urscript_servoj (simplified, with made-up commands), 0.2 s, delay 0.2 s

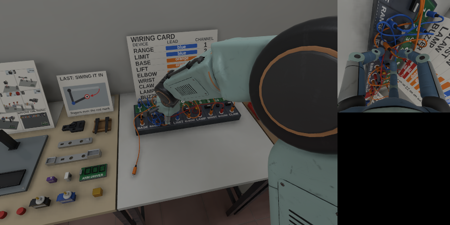R joints -15 13 107 -32 23 51, 551 109 102, 51 -3 -86, 85 -16 50, 33, tips 0 -32 147, 18 10 147, -18 10 147. Torso joints 146. Base. Camera 63 195 598, 68 -13 -72, -19 -98 0
servoj([-0.2670, 0.2343, 1.8609, -0.5635, 0.3943, 0.8867])
rq_move(196)
set_thumb([0.000, -0.032, 0.147])
set_index([0.018, 0.010, 0.147])
set_middle([-0.018, 0.010, 0.147])
set_torso([0.146])
set_base([0.000, 0.000, 0.0000])

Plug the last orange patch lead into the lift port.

servoj([-0.2629, 0.2712, 1.8622, -0.6115, 0.3602, 0.9363])
set_index([0.018, 0.012, 0.147])
set_middle([-0.019, 0.010, 0.147])
